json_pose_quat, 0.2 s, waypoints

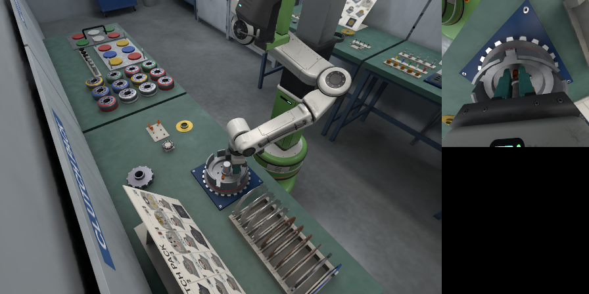R 552 238 924, -1 0 -100, 50 86 0, 19. Base. Camera 942 669 1721, -39 -53 -75, -81 58 1
{"arm": {"position": [0.552, 0.238, 0.924], "rotation": [0.004, -0.260, -0.966, 0.001], "gripper": 0.019}, "base": [0.000, 0.000, 0.000]}

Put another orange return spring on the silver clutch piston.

{"arm": {"position": [0.552, 0.239, 0.935]}}
